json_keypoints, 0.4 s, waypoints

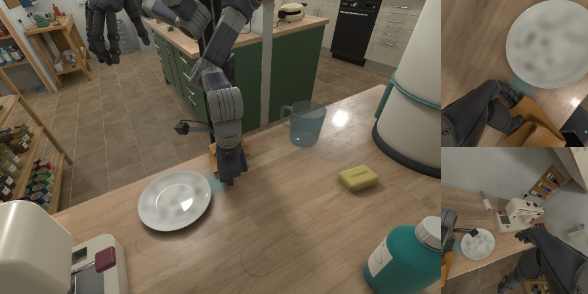R 518 62 366, 0 0 -100, 100 0 0, 96, tips 15 -12 123, 21 106 124, 4 106 125, -13 107 122, -28 104 102. L 507 243 28, -58 -27 -77, -70 -32 64, 28, tips 15 -25 124, 24 -68 125, 6 -68 125, -10 -40 66, -21 -39 59. Camera 917 421 487, -70 -31 -65, -33 94 -10
{"right": {"points": [517.8, 62.1, 485.6, 459.5, 61.8, 365.7, 575.5, 61.8, 365.5], "thumb": [14.9, -12.0, 123.1], "index": [21.1, 105.6, 124.2], "middle": [3.9, 106.3, 125.3], "ring": [-12.6, 106.7, 121.6], "little": [-28.2, 104.4, 102.2]}, "left": {"points": [576.8, 274.8, 120.2, 490.1, 235.2, 43.5, 523.7, 250.4, 12.7], "thumb": [14.6, -25.3, 124.2], "index": [23.9, -68.1, 125.3], "middle": [6.4, -68.3, 124.9], "ring": [-9.9, -40.2, 65.9], "little": [-21.4, -39.3, 59.4]}}

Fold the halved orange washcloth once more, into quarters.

{"right": {"points": [517.7, 62.2, 485.6, 459.6, 62.0, 365.7, 575.6, 62.0, 365.5]}, "left": {"points": [571.9, 283.4, 119.9, 484.8, 243.7, 43.6, 518.5, 258.9, 12.5], "thumb": [14.7, -25.0, 124.2], "index": [24.0, -68.3, 125.3], "middle": [6.4, -68.6, 125.0], "ring": [-9.9, -40.2, 66.0], "little": [-21.1, -39.3, 59.5]}}
